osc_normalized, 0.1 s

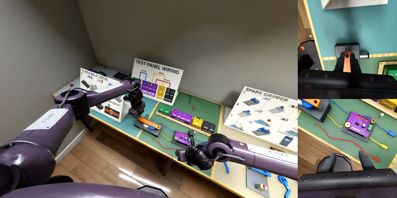R 372 -120 123, 35 12 -93, 32 -95 -1, 60. L 564 182 85, 0 0 -100, 91 -42 0, 14. Base. Camera 134 16 780, 65 14 -75, 20 -98 0

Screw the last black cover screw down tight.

[0.000, 0.000, 0.000, 0.000, 0.000, 0.000, -0.09, 0.002, -0.003, 0.001, -0.001, 0.002, 0.322, 0.74, 0.000, 0.000, 0.000]
